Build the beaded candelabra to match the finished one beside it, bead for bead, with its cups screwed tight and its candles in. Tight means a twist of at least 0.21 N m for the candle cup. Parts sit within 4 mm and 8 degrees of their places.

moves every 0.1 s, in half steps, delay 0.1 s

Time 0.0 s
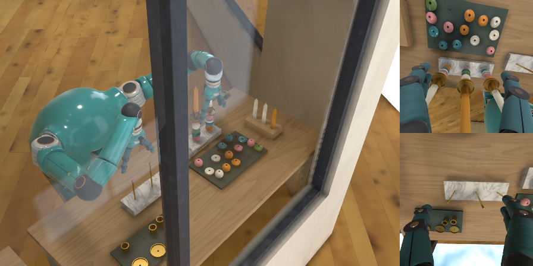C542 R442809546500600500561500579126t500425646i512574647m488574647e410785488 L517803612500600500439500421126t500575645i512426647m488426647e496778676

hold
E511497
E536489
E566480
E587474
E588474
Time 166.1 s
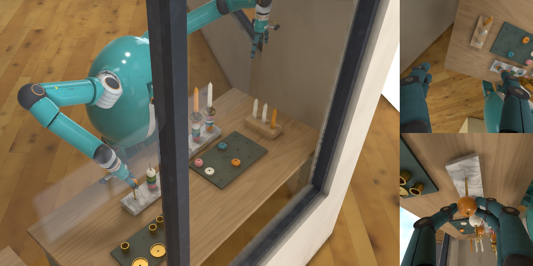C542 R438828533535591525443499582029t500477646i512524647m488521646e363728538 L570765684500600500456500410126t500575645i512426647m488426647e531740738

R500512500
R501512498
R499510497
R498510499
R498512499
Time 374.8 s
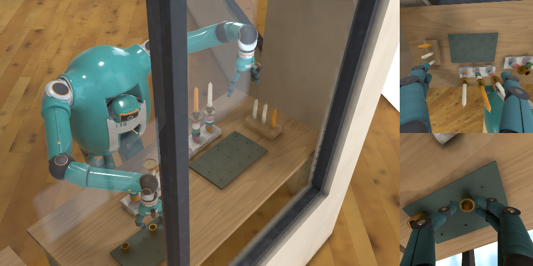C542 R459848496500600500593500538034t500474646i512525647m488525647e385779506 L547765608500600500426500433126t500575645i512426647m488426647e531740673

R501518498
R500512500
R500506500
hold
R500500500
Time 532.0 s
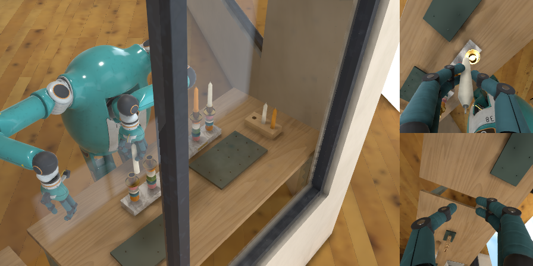C542 R388798472500600500595500470035t500473646i512525646m488525647e326748513 L442790532500600500401500511009t500515645i512489646m488489646e487743590

L483502503500504500500
hold
hold
hold
hold
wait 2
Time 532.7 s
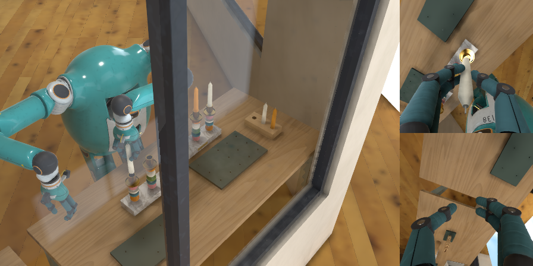C542 R388798472500600500595500470035t500473646i512525646m488525647e326748513 L438791533500600500401500514009t500515645i512489646m488489646e485743589

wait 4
L499504502
L497508501
L497508501
L497508501
L499508502
L499508502
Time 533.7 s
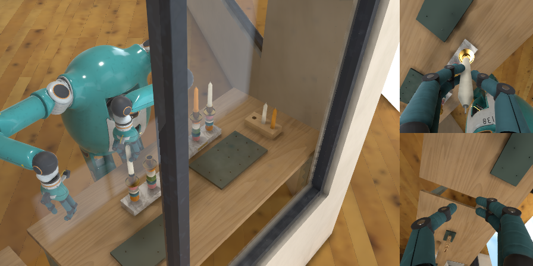C542 R388798472500600500595500470035t500473646i512525646m488525647e326748513 L438792533500600500401500514009t500515645i512489646m488489646e485744589

L499506502
L500506500
L500508500
L500508500
L500508500
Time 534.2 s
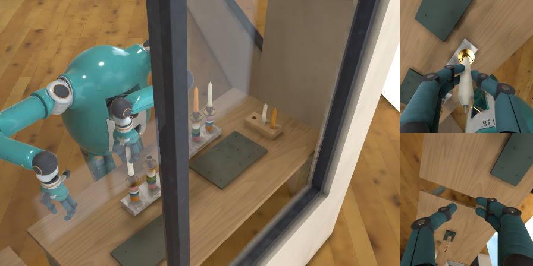C542 R388798472500600500595500470035t500473646i512525646m488525647e326748513 L437794533500600500401500514009t500515645i512489646m488489646e486745589

L500508500
L500508500
L500506500
L500506500
L500508500
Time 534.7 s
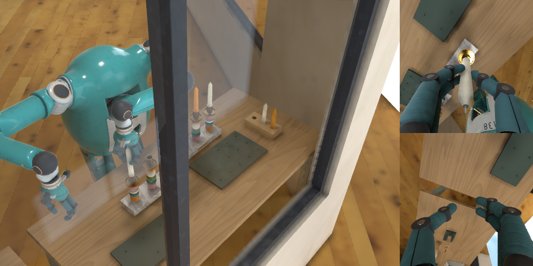C542 R388798472500600500595500470035t500473646i512525646m488525647e326748513 L438796533500600500401500514009t500515645i512489646m488489646e486746589

L500508500
L500508500
L500508500
L500506500
L500506500
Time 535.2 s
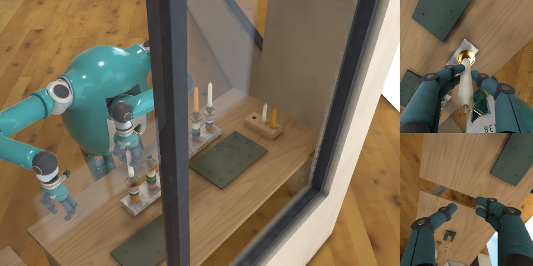C542 R388798472500600500595500470035t500473646i512525646m488525647e326748513 L437799533500600500401500514009t500515645i512489646m488489646e486748589

L500508500
L500508500
L500508500
L500508500
hold
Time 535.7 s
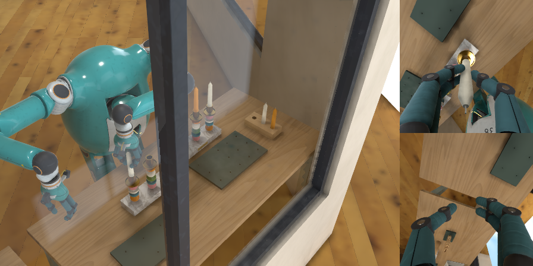C542 R388798472500600500595500470035t500473646i512525646m488525647e326748513 L437801533500600500401500514009t500515645i512489646m488489646e486749589

L500500500
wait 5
Lt500493498i500504499m500505498
Lt500498500i500501500m500501500
Lt500501500i500499500m500499500
Lt500503500i500498500m500498500
Lt500504500i500496500m500497500
Lt500506500i500492500m500493500
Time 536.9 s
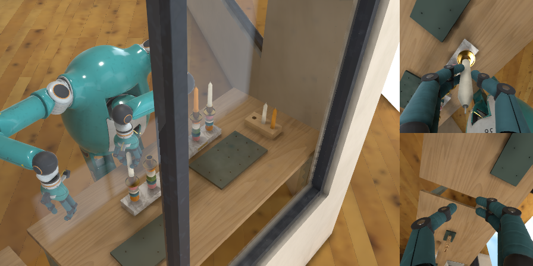C542 R388798473500600500595500470035t500473646i512525646m488525647e326748513 L437801533500600500401500514012t500517645i512488646m488487646e486749589

Lt500514500i500482500m500483500
Lt500514500i500483500m500483500
Lt500510500i500487500
hold
hold
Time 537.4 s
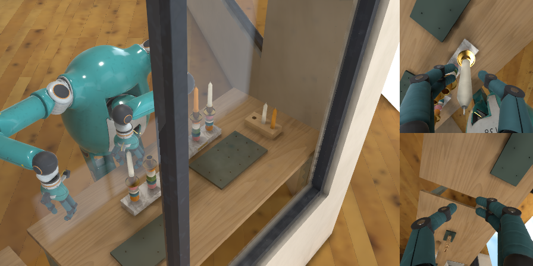C542 R388798472500600500595500470035t500473646i512525646m488525647e326748513 L437801533500600500401500514044t500532645i512471647m488471647e486749589

hold
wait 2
L500494500
L500488500
L500478500
L500470500
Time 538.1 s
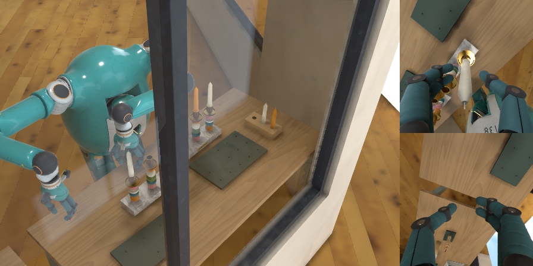C542 R388798472500600500595500470035t500473646i512525646m488525647e326748513 L437799533500600500401500514047t500533645i512468647m488468647e486748589

L500460500
L499454502
L500452500
L501452498
L501452498
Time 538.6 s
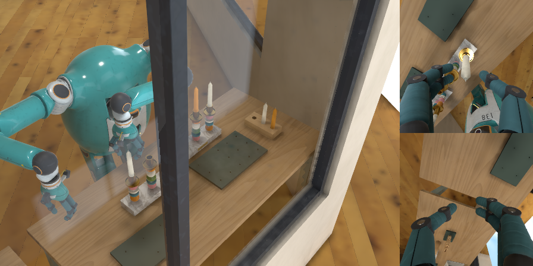C542 R388798472500600500595500470035t500473646i512525646m488525647e326748513 L437787533500600500401500514047t500533645i512468647m488468647e485742589

L504452500
L513458502500498500500e498468508
L524464501500494500500e506464514
L543472499500492500500
L557480497500490500500
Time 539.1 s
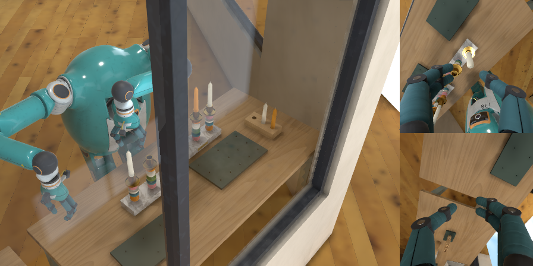C542 R388798472500600500595500470035t500473646i512525646m488525647e326748513 L441776533500600500401500511047t500533645i512468647m488468647e484734592

L571488497502486501500
L580492497500484500500
L580496502500486500500
L580496506500486500500
L575498515500486500500e542494532
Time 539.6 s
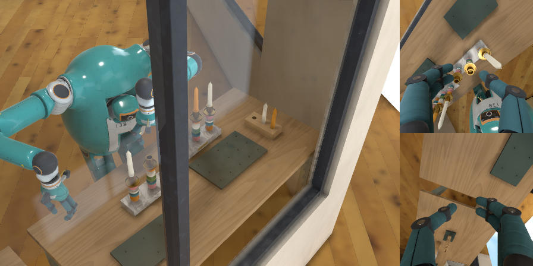C542 R388798472500600500595500470035t500473646i512525646m488525647e326748513 L462773533500600500400500498047t500533645i512468647m488468647e493733597

L569500528500486500500e546482543
L563504540500488500500
L558508549500490500500
L557510553501490498500
L556508554501490498500
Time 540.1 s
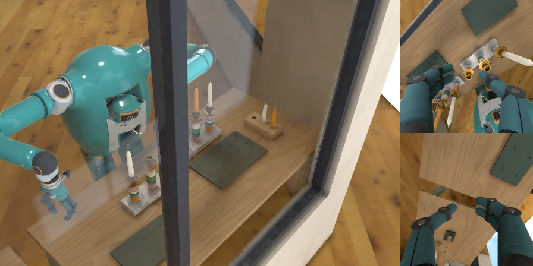C542 R388798473500600500595500470035t500473646i512525646m488525647e326748513 L480774543500600500401500486047t500533645i512468647m488468647e507731608

L556510554500490500500
L556510554502488501500
L557510557502488501500e539502562
L557510557500490500500
L555510556500490500500
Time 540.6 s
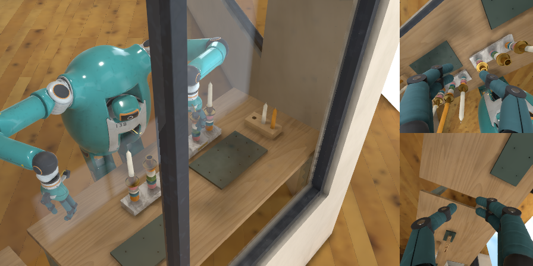C542 R388798472500600500595500470035t500473646i512525646m488525647e326748513 L496777558500600500403500476047t500533645i512468647m488468647e520733625

L555512556502490501500
L554510554502490501500
L556510554500490500500
L557510555500490500500
L558510558502490501500
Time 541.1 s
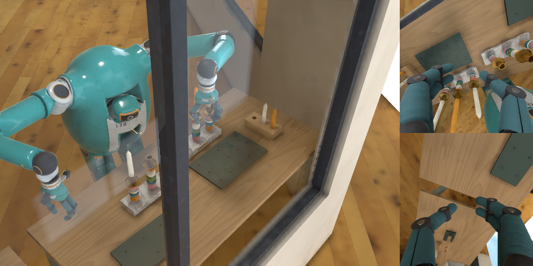C542 R388798472500600500595500470035t500473646i512525646m488525647e326748513 L511780574500600500406500467047t500533645i512468647m488468647e528735643

L559510556503488499500e510500565
L559510556501488498500
L558510558500490500500
L556510559500490500500
L556512559500490500500
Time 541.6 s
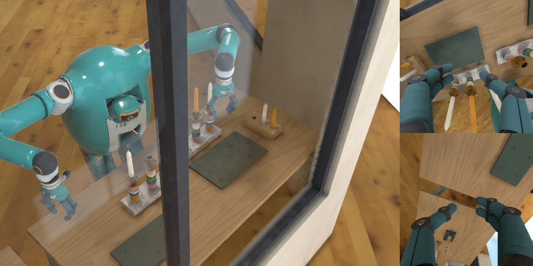C542 R388798472500600500595500470035t500473646i512525646m488525647e326748513 L527782590500600500410500457047t500533645i512468647m488468647e531737661

L557510557500490500500
L556510554501490498500
L557514553501490498500
L557516553500488500500
L557518553500488500500
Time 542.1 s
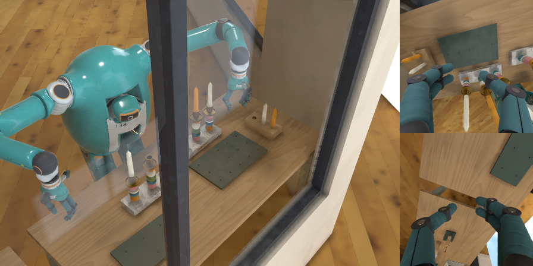C542 R388798472500600500595500470035t500473646i512525646m488525647e326748513 L543786605500600500414500448047t500533645i512468647m488468647e530739676

L557520551500488500500
L556522548502488501500
L559524547501488498500e493500523
L561524548501488498500
L560524550500488500500
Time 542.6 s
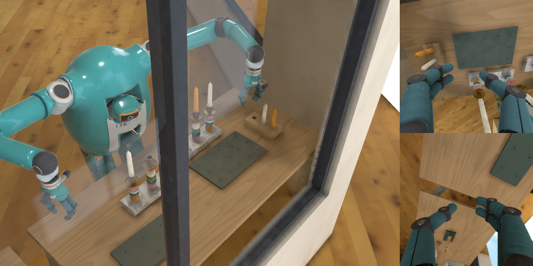C542 R388798472500600500595500470035t500473646i512525646m488525647e326748513 L559792619500600500421500439047t500533645i512468647m488468647e528740686

L558528549500488500500
L558526549501488498500
L558524549501488498500
L560524550500486500500
L558526549500486500500
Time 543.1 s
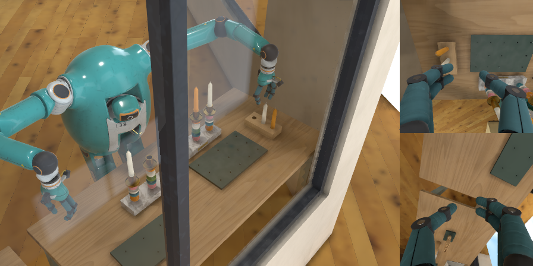C542 R388798472500600500595500470035t500473646i512525646m488525647e326748513 L575799633499600500429500430047t500533645i512468647m488468647e527743689

L553528542501488498500
L548532537501490498500
L540538531501492498500
L532542525501494498500
L522540518500494500500
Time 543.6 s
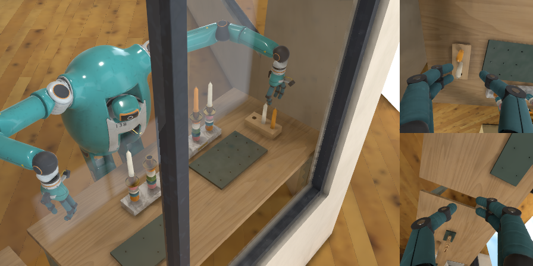C542 R388798472500600500595500470035t500473646i512525646m488525647e326748513 L588808643499600501436500423047t500533645i512468647m488468647e529747688

L516536512
L509526509501498498500
L504516504
L501506503
hold
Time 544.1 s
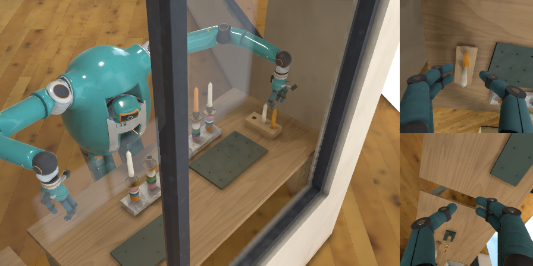C542 R388798472500600500595500470035t500473646i512525646m488525647e326748513 L592815646500600501439501421047t500533645i512468647m488468647e530750687

hold
L501504498
L501508498
L501514498498498499500
L503518499
L503526499
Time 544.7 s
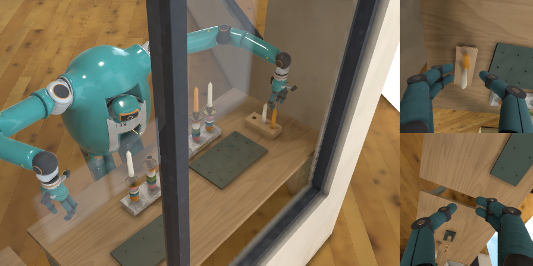C542 R388798472500600500595500470035t500473646i512525646m488525647e326748513 L592817646500600500439500421047t500533645i512468647m488468647e530751687

L501532498
L499534497
L499536497
L501538498
L501536498
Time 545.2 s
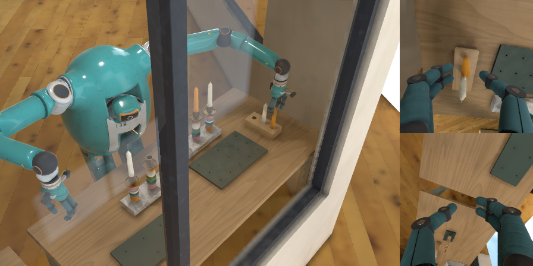C542 R388798472500600500595500470035t500473646i512525646m488525647e326748513 L592826645500600500439500421047t500533645i512468647m488468647e530754686

L500536500
L500534500
L500530500
L500524500
L500518500
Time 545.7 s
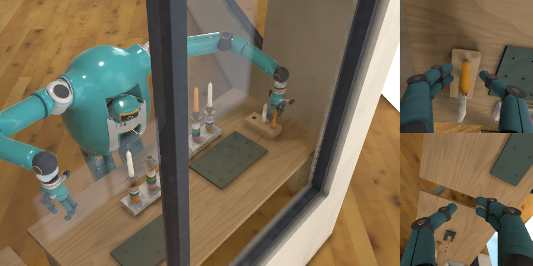C542 R388798472500600500595500470035t500473646i512525646m488525647e326748513 L592835645500600500439500421047t500533645i512468647m488468647e531758684

L500512500
L500506500
hold
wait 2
Lt500495500i500505500m500505500
hold
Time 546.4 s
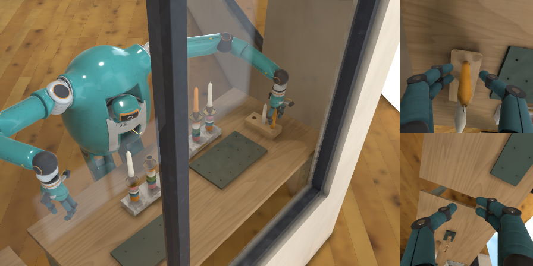C542 R388798472500600500595500470035t500473646i512525646m488525647e326748513 L592838645500600500439500421047t500533645i512468647m488468647e531759684

Li500505500m500505500
Lt500495500i500505500m500505500
Lt500495500i500505500m500505500
Li500505500m500505500
Lt500495500i500505500m500505500
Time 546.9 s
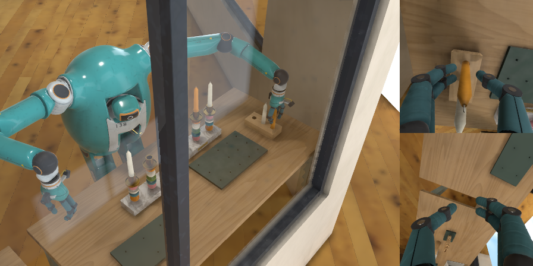C542 R388798472500600500595500470035t500473646i512525646m488525647e326748513 L592838645500600500439500421034t500526645i512475647m488475647e531759684

Lt500496500i500505500m500505500
Lt500496500i500505500m500505500
Lt500496500i500505500m500505500
Lt500496500i500505500m500505500
Lt500496500i500505500m500505500
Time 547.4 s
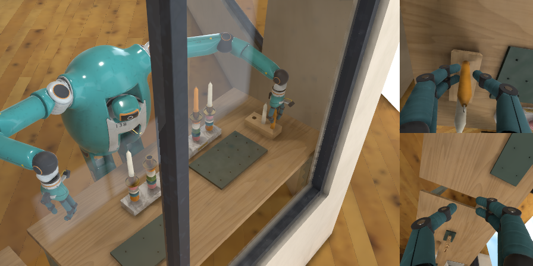C542 R388798472500600500595500470035t500473646i512525646m488525647e326748513 L592838645500600500439500421021t500520645i512482647m488482647e531759684

Lt500496500i500505500m500505500
Lt500496500i500505500m500505500
Lt500501500i500505500m500500499
Lt500501500i500505500
Li500505500
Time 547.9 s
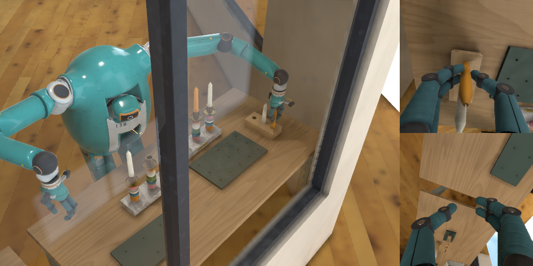C542 R388798472500600500595500470035t500473646i512525646m488525647e326748513 L592838645500600500439500421012t500516646i512489647m488486647e531759684

Li500505500
Lt500497499i500501499m500501500
Lt500493498i500503498m500504499
Lt500494498i500502498m500503499
Li500503498m500503499
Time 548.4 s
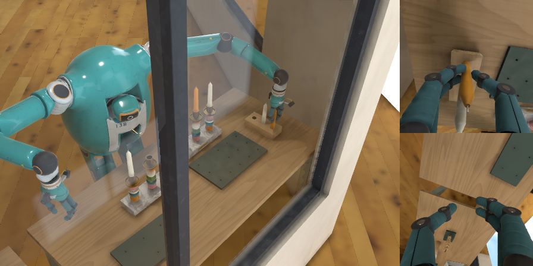C542 R388798472500600500595500470035t500473646i512525646m488525647e326748513 L592838645500600500439500421011t500517645i512492647m488486646e531759684

Lt500495498i500504498m500504499
Lt500494498i500505498m500505499
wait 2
Lt500493497m500505498
L500498500
L500496500
L500492500
L500490500
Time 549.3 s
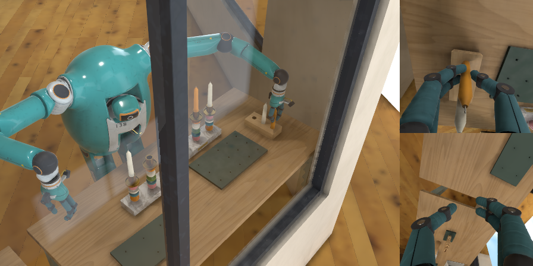C542 R388798472500600500595500470035t500473646i512525646m488525647e326748513 L592838645500600500439500421008t500515645i512492646m488486646e531759684

L500488500
L500486500
L500486500499500502500
L500486500
L501484498
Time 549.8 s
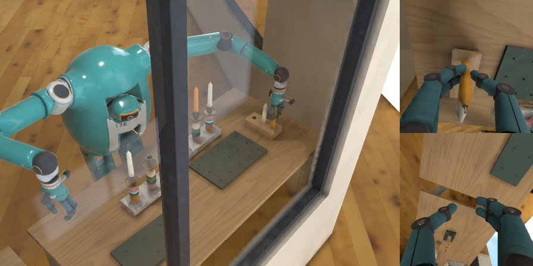C542 R388798472500600500595500470035t500473646i512525646m488525647e326748513 L592834645500600500439500421008t500515645i512492646m488486646e531758685

L501484498
L500482500
L500478500
L500470500
L501464503t500494498m500506498
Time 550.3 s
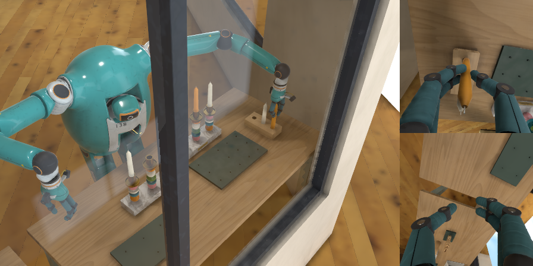C542 R388798472500600500595500470035t500473646i512525646m488525647e326748513 L592829645500600500439499421008t500515645i512492646m488486646e531756685

L501460503
L500462500
L500470500
L502478501
L502488501
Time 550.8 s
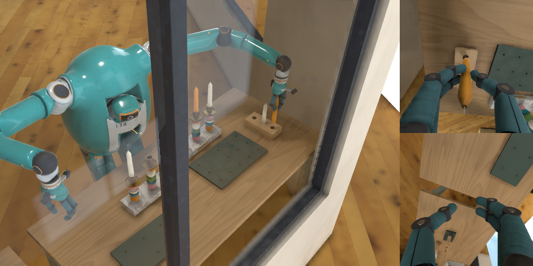C542 R388798472500600500595500470035t500473646i512525646m488525647e326748513 L592820645500600499439499421008t500515645i512492646m488486646e530752686

hold
hold
L496494498
L492486494500502500500
L486476488500504500500
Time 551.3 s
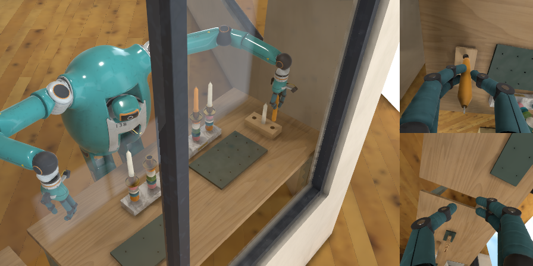C542 R388798472500600500595500470035t500473646i512525646m488525647e326748513 L592817645500600500439499421008t500515645i512492646m488486646e530752686

L481466484500506500500
L476456481500506500500
L470450474500506500500
L464448469500508500500e494474504
L460448464500510500500
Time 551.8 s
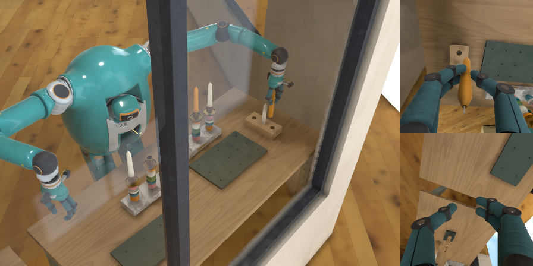C542 R388798473500600500595500470035t500473646i512525646m488525647e326748513 L586806639500600500435500424008t500515645i512492646m488486646e529748688

L454452462502512501500
L451460460502512501500
L447464458500512500500i500504499m500507497
L442470460499514502500
L440474459499514502500
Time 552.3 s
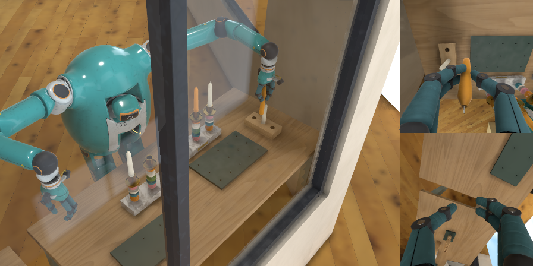C542 R388798472500600500595500470035t500473646i512525646m488525647e326748513 L572795629501600500426501432008t500515645i512492646m488486646e527743688

L438476458500514500500
L438476458500514500500
L438474458499514502500
L442474455499514502500
L444478456501514503500e504488473
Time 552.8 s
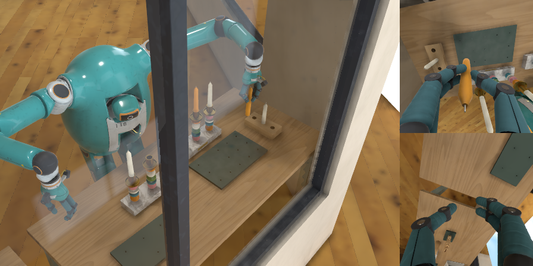C542 R388798472500600500595500470035t500473646i512525646m488525647e326748513 L555788617501600500418500443008t500515645i512492646m488487646e528741687

L442480455502514501500
L441482453500514500500
L440492450499514502500
L442492451499514502500
L443492449500512500500
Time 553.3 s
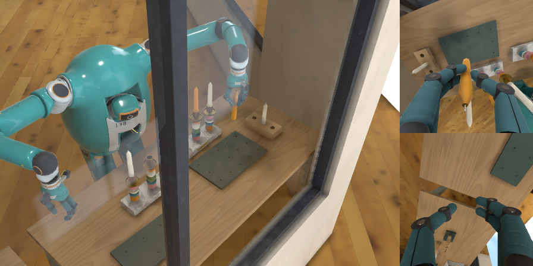C542 R388798472500600500595500470035t500473646i512525646m488525647e326748513 L539783604500600500411500454008t500515645i512492646m488487646e529739678

L441494448500512500500
L442496447499514502500
L444496446499514502500e503492445
L446496446500512500500
L443496447500512500500
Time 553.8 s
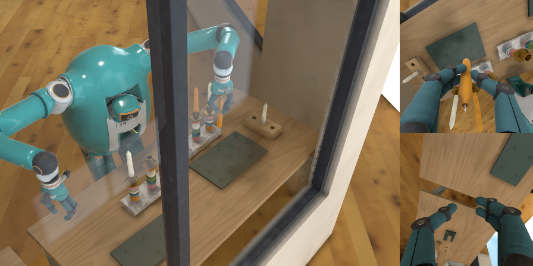C542 R388798472500600500595500470035t500473646i512525646m488525647e326748513 L523782589500600500406500466008t500515645i512492646m488487646e531738664

L442494447498514499500
L442496447500514500500
L442496447499514502500
L442494447499514502500
L444494446500512500500
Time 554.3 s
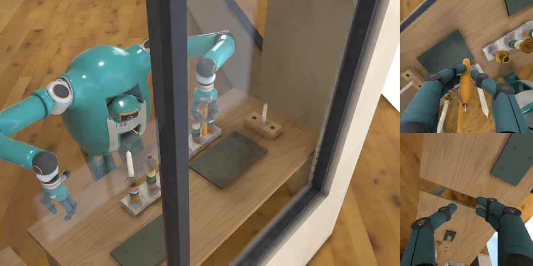C542 R388798472500600500595500470035t500473646i512525646m488525647e326748513 L507781575500600500402500478008t500515645i512492646m488487646e529737646

L444494446498512499500
L444496446498514499500e473490437
L446496446500514500500
L445496448500512500500
L446498451499512502500
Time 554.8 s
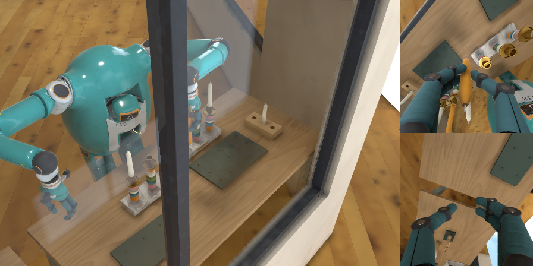C542 R388798473500600500595500470035t500473646i512525646m488525647e326748513 L491779560500600500400500491008t500515645i512493646m488487646e522735628

L447498458499512502500
L448498465498512499500
L448498474498510499500
L450502484500508500500
L454504493500508500500
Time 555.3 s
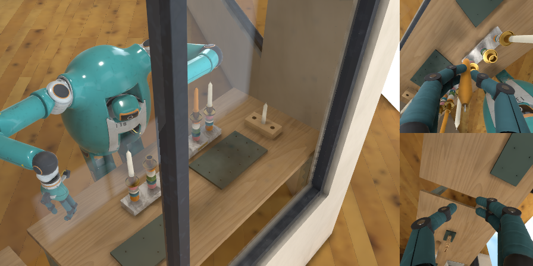C542 R388798472500600500595500470035t500473646i512525646m488525647e326748513 L477779550500600500400500501008t500515645i512493646m488487646e513735614

L458506499500506500500
L459506502500506500500
L458506504499506502500
L456506503499506502500
L457506501500506500500
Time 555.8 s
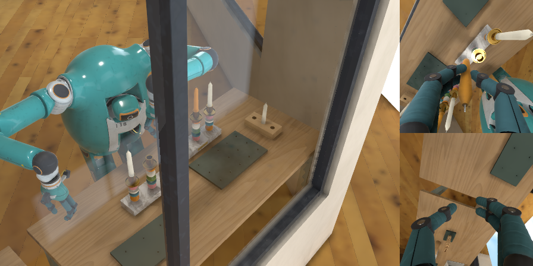C542 R388798472500600500595500470035t500473646i512525646m488525647e326748513 L465781550500600500400500507008t500515645i512493646m488487646e509735609

L459504502500506500500
L462504501500506500500
L469502500500506500500
L475502501
L484502501500502500500
